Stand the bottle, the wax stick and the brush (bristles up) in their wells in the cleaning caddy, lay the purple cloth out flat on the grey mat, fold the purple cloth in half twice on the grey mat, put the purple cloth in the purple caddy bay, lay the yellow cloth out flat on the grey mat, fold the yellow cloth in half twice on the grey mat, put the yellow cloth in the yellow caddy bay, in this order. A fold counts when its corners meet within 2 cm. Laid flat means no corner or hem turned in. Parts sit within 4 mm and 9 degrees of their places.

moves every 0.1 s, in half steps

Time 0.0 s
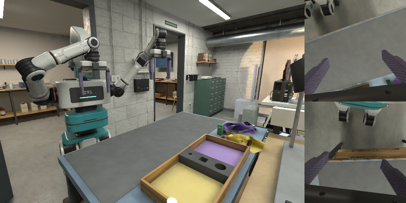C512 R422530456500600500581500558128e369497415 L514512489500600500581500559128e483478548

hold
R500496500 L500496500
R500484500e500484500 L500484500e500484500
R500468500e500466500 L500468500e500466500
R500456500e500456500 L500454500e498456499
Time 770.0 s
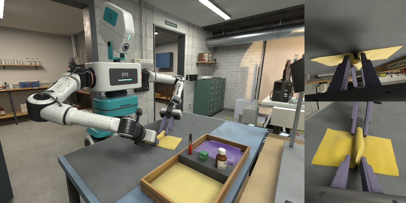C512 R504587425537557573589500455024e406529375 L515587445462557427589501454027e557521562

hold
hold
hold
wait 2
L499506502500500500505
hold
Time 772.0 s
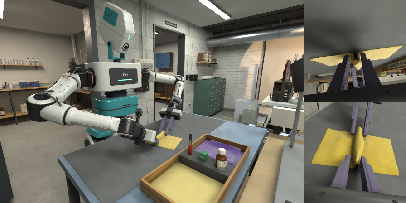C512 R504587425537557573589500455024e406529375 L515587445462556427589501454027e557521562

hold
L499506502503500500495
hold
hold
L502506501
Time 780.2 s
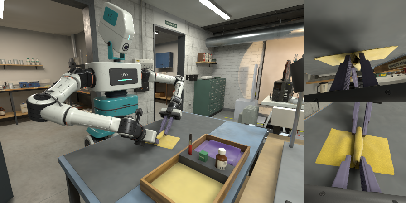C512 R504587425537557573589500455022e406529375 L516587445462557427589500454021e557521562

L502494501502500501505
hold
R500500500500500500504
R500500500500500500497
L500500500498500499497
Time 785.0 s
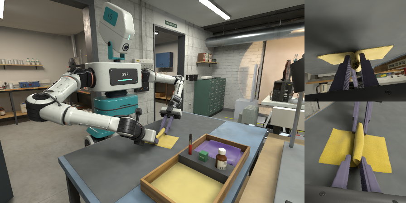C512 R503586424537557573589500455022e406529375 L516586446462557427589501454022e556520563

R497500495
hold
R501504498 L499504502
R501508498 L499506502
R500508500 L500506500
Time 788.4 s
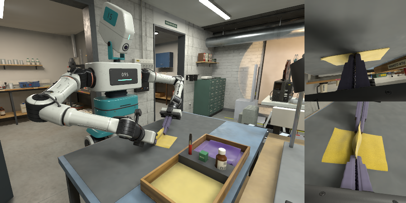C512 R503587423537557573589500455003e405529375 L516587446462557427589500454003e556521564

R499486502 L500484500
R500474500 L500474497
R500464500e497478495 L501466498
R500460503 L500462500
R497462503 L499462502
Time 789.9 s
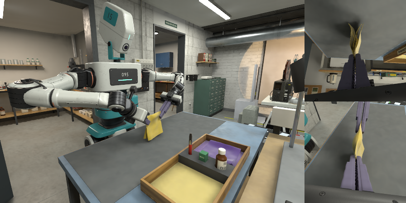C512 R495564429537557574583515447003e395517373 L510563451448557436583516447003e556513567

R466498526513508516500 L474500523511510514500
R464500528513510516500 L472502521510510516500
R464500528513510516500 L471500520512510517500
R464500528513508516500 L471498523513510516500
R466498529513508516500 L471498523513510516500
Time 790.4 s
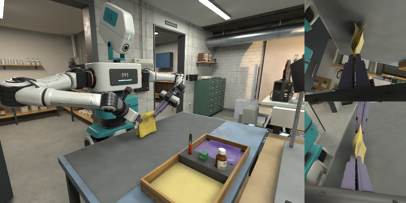C512 R484563438535552577574535442003e387516374 L502563457433554449573535442003e556515565

R464498528512508517500 L472500521513510516500e504500488
R464498525512510517500 L474500520513510516500
R470500524511508514500 L476500519511508514500
R475500521510506510500 L482500516508508512500
R484498513506504508500 L487498510506506508500
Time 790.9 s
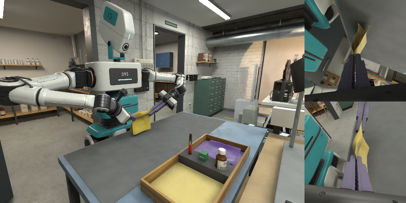C512 R476563444535549580564550441003e380515375 L496563462423550460563550441003e557516562

R492498506503502505500 L492500506
R496500502 L496502505502500501500
L499500502
hold
hold
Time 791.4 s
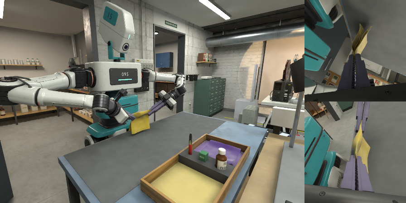C512 R474562446534549580561553442003e379515376 L494563463421548462561553441003e557516562

hold
hold
hold
hold
hold
hold
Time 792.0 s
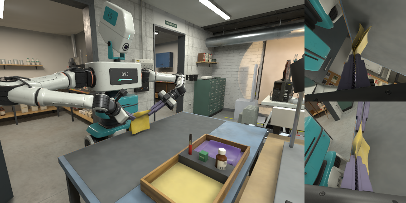C512 R474562445534549580561553442003e379515376 L494563463421548462561553441003e557516562

hold
hold
R503502500 L501502498502500501500
R505504497 L503504497
R506508492502502501500 L507508495502500501500
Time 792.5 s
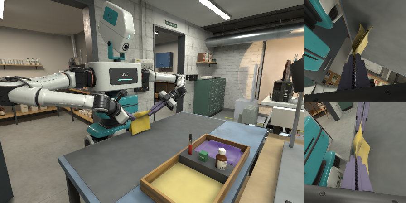C512 R475563445534549580561553442003e380515375 L494563463421548463560554441003e557517561

R509512489503502503500 L510512490502500504500
R512514489505500504500 L513514487503500505500
R514514489503500505500 L514516486505500504500
R517514485502500504500 L517514485
R518514484503500503500 L517512485503500503500
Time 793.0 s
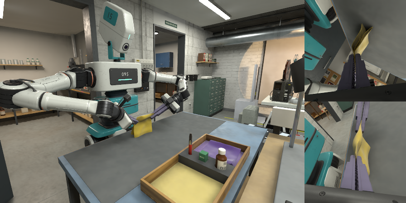C512 R479567441533547582559557443003e384518375 L498567459419547464558558443003e558519557

R519510480503500503500 L520510482503500503500
R519508480502500504500 L519508480503500503500e507500475
R522508479e524504496 L522506479
R522506479502500501500 L522504479502500501500
R522506479503500503500 L521506481503500503500
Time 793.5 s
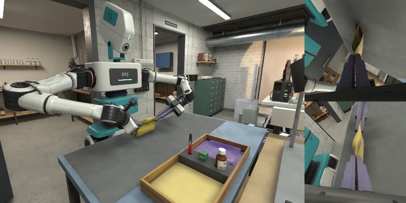C512 R485569436531546583558560445003e390519374 L504569454418546466557561444003e560519551

R521508481 L521510481
R520508482502502501500 L521510481502500501500
R517508483 L520512482
R515510484 L515512484
R514514486 L514514486
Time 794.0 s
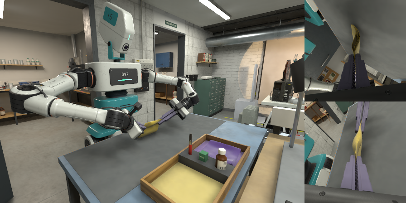C512 R490572431532545583557561445003e395522374 L509572449417545466556562445003e560522545

R514514486 L516514487
R514514486 L514512486
R511512486 L513510487
R512510489 L510510488
R508506494 L508508491
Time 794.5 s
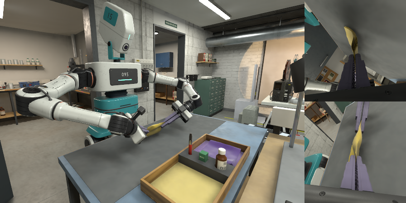C512 R493575428532545583557561445003e399524374 L513575445417545466556562445003e560524540

R505504497 L504504495
L501502498
L500500500502500501500
hold
hold
R500500497 L501502498
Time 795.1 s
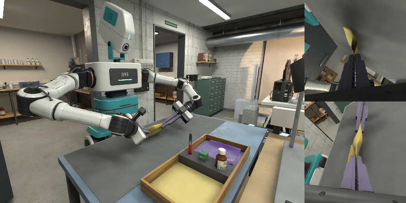C512 R494575427532545583557561445003e400524374 L513576445417545466556562445003e560524540

R501502496 L503504497498500499500
R505506494 L504508495
R509510492498498499500 L507510495498500499500
R512512489497500497500 L508510494497500497500
R512512489497500497500 L509510492497500497500
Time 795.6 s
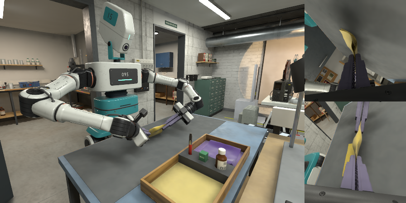C512 R495577425532546583558560445003e402525374 L514578444418546466557560444003e560526538

R510510490497500497500 L509512489497500497500
R510510490495500496500 L509512489495500496500
R509512492495500493500 L508512494495500493500
R508514494495500493500 L508512494495498493500
R505514494494502492500 L505512494494498492500
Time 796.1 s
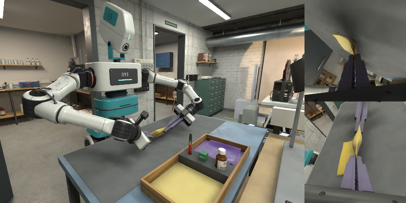C512 R498580423534548581560555442003e404526374 L517581441420548464560556442003e560527537

R505512494492502494500e498494499 L505512494492500494500
R504508495495500496500 L504508498495500496500
R504504498497500497500 L504504498497500497500
hold
hold
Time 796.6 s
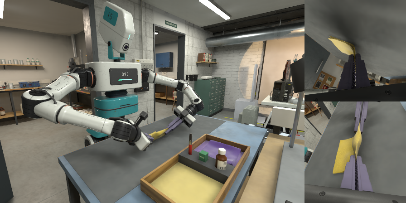C512 R499582422536550579562550440003e403526374 L518583440422549461562551440003e560527538

hold
R500500500500500500523 L500500500500500500523
hold
hold
hold
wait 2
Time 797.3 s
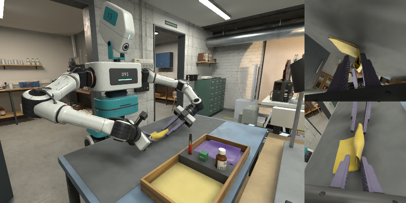C512 R499582422536550579562550440026e403526374 L518583440422549461562551440026e560527538

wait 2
R501500498
R503500497 L503500497
R507500495 L505500494
R509500492 L509500492
R510500490498500499500 L510500490498500499500
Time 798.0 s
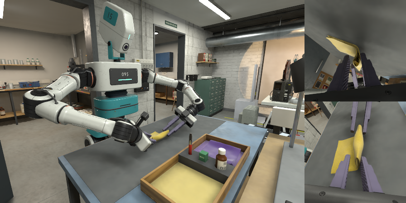C512 R500582420536550579562550440026e405526374 L519583439422549461562550440026e559528536

R512498489 L512498489e503492487
R513498487 L513500487
R514498486500500497500 L514500486498500499500
R514500489 L513500487
R514502489498500499500 L513498487500500497500
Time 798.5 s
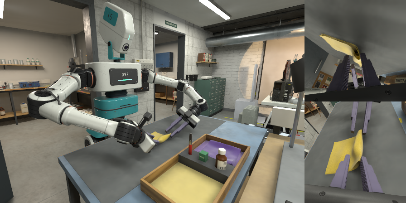C512 R504582417537550578563549439026e408527375 L522583436422549461562549439026e560527533

R513500487497500497500 L514498486498500496500
R513498484495500496500 L514500486497500497500
R514498486495500496500 L513500487495500496500
R516496487495500496500 L513498487494500495500
R512492489494500492500 L512490489494500492500
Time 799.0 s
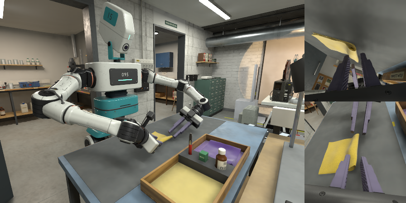C512 R508581413539552576565544438026e411526375 L527582432424551459564544437026e559527530

R508486491490500490500 L510486490490500490500
R505480494487500487500 L506480492487498487500
R505478497484500485500 L503478497484500485500
R503478497484500485500 L503476500484500485500
R501480498487500487500 L503478500487500487500
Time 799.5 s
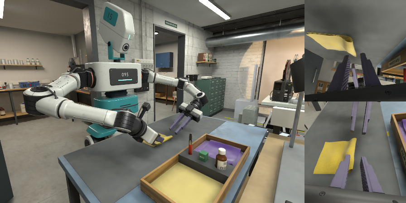C512 R509577412545555570569528434026e406523374 L528577431431555453568528433026e560524535

R501486498492500491500 L503486500492500491500
R501492498495500493500 L500492500494500495500
R500496500 L500496500497500497500
R500498500
hold
hold
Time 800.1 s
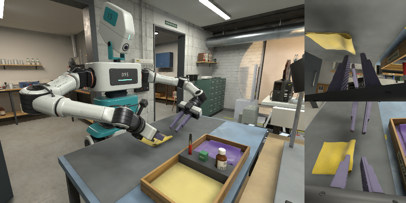C512 R509574412548556567571521432026e404522374 L528575431434556450570521432026e561523538

R500502503496500502500
R503504505492498506500e513480497
R506506512486498511500 Le501492498
R506508515479496516500
R505510517475496518500 L500500500
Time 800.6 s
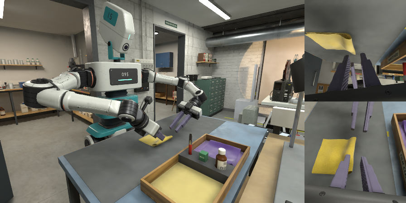C512 R510576414542567562570519432026e408516373 L528575431434556450570522432026e561522537

R505510517472496519500
R506510518471496520500
R506510518472496521500
R505510517472494521500
R504508514472494519500
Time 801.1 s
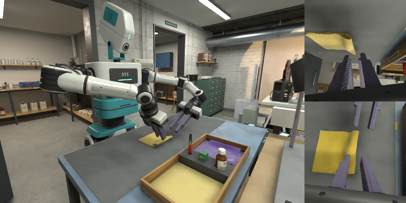C512 R512579419525587543570514430026e423504376 L528575431434556450570522432026e561522537

R506508515472496519500
R506508515474496520500
R506506515474496520500
R507504513472496519500
R507504513472496519500
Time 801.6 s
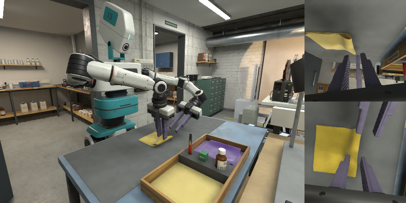C512 R513581423508597521571510430026e441495385 L528575431434556450570522432026e561522537

R506504512476496517500
R502504510481496513500
R502502507488498508500
hold
hold
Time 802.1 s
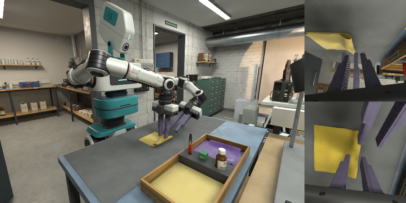C512 R514581425495600504572506431026e452492393 L528575431434556450570521432026e561522537

hold
R500502500
R500504500
R497508500
R497510500
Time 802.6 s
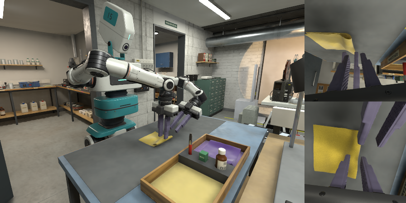C512 R514582425496600504572506431026e452492393 L528575431434556450570522432026e561522537

R497512500
R499512502
R499510502
R499510502
R498512499e503498503
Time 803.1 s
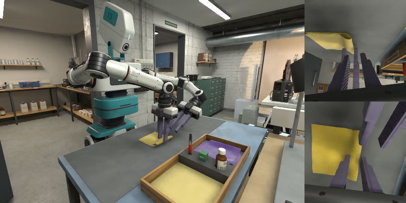C512 R514585425496600504572506431026e452494393 L528575431434556450570522432026e561522537

R500512500
R500508500
R500508500
R500506500
R500506500
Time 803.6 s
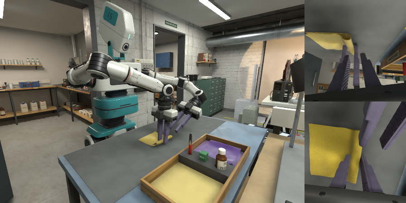C512 R514588425496600504572506431026e452494393 L528575431434556450570522432026e561522537

hold
R500502500
R500504500
hold
R502504501
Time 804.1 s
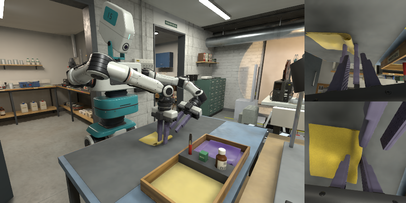C512 R513589425496600504572506431026e452495393 L528575431434556450570522432026e561522537

R502504501
R500504500
R498504499
R498504499
R500504500
hold
R500500500
hold
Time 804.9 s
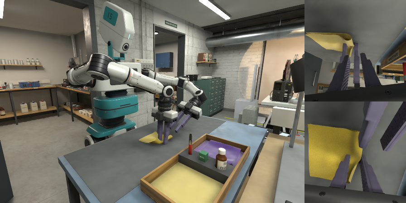C512 R514589425496600504572506431026e453495394 L528575431434556450570522432026e561522537

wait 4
R496502502500500500495
R495502503
hold
hold
R500502500500500500497
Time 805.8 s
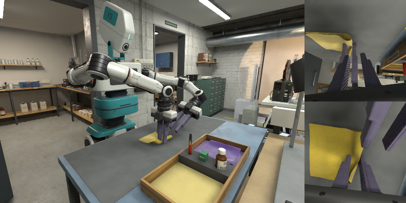C512 R513589426496600504572506431021e452495393 L528575431434556450570521432026e561522537

hold
hold
hold
R497502503500500500495
R496502505
hold
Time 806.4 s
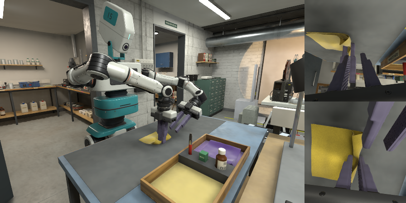C512 R512589426496600504572506430014e452495393 L528575431434556450570521432026e561522537

hold
hold
R499502502500500500495
R496502502
R496504502
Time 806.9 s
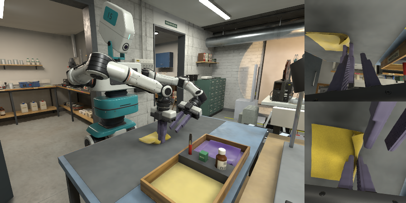C512 R512589427496600504572506430009e452495393 L528575431434556450570521432026e561522537

hold
hold
R496504505500500500497
hold
R496502502500500500497
hold
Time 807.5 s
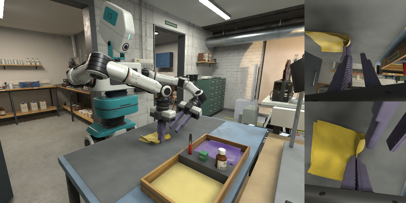C512 R512589427496600504572506430002e452494393 L528575431434556450570521432026e561522537

hold
R499502502499500502504
hold
hold
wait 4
R500500500
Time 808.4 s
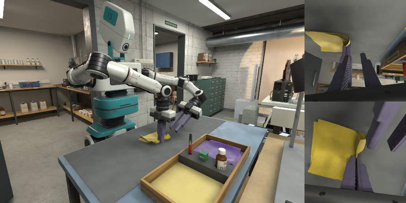C512 R511589427495600504571506430002e452494393 L528575431434556450570521432026e561522537

R500496500
R501490498
R501486498
R500484500
R500486500
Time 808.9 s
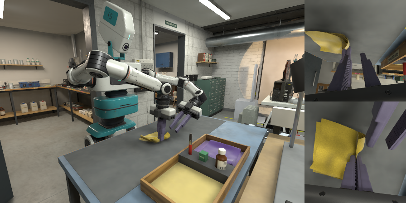C512 R511586427496600504572506430002e452493393 L528575431434556450570522432026e561522537

R500488500
R501488498
R500488497501500498500
R500488497
R501488498
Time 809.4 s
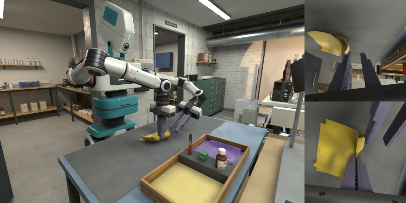C512 R511583427496600504572506430002e450491392 L528575431434556450570522432026e561522537

R500490500
hold
R500498500
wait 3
R500502500
R500506500
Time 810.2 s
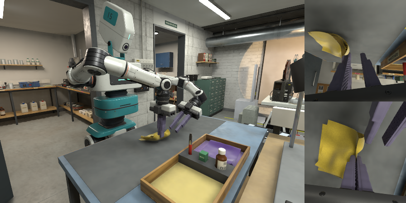C512 R511582427496600504572506430002e450490392 L528575431434556450570522432026e561522537

R499510502
R499512502
R499512502
R500512500
R500512500
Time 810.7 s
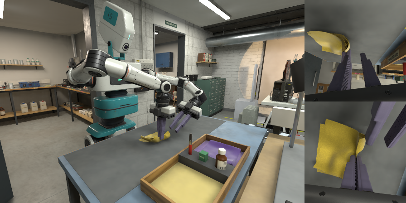C512 R511585427496600504572506430002e451492392 L528575431434556450570522432026e561522537

R497512500
R497512500
R499512502
R500510503
R500506500
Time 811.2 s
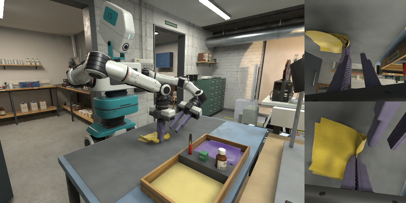C512 R511588427496600504572506430002e451494392 L528575431434556450570522432026e561522537

hold
hold
hold
R500500500500500500514
R500500500500500500512
hold
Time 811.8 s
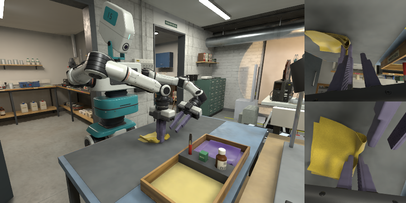C512 R511588427496600504572506430016e451494392 L528575431434556450570522432026e561522537

hold
R500500500500500500496
hold
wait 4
R500498500500500500506
R498496499
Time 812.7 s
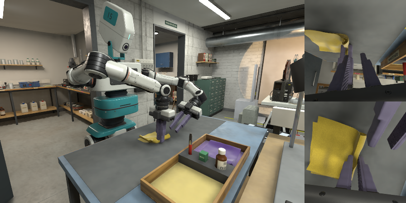C512 R511588427496600504572506430012e451494392 L528575431434556450570522432026e561522537

R497494497
R495494496
R492496494498502499500
R491498492497506497500
R489500491497508497500
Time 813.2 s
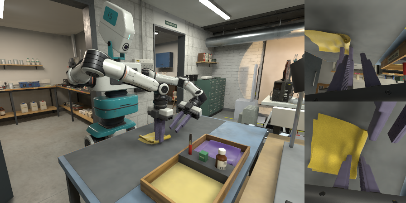C512 R509587426498600503570504428018e449492391 L528575431434556450570522432026e561522537

R488502490497508497500
R490502490497506497500
R491502492497506497500
R494502495
R497504497498502499500
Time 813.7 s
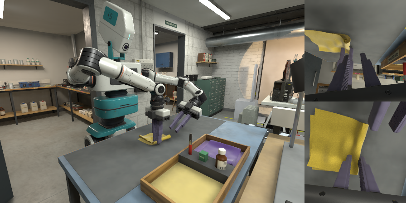C512 R507588423500600501566500425018e446491389 L528575431434556450570522432026e561522537

R498506499
hold
R500502500
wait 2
R500500500500498500495
R500498497500496500500
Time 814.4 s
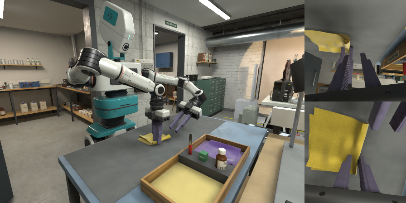C512 R506588423500600500566500425018e446491389 L528575431434556450570522432026e561522537

R497496495500494500500
R494494495500492500500
R494496495
R494500495500498500497
R492502494
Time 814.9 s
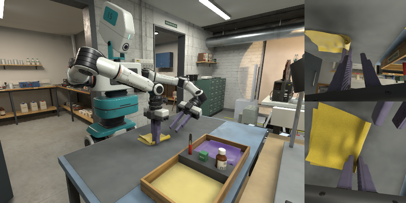C512 R505588422500600500570500428011e445491388 L528575431434556450570522432026e561522537

R494502492
R497504497
hold
R500502500
R500502500500500500505
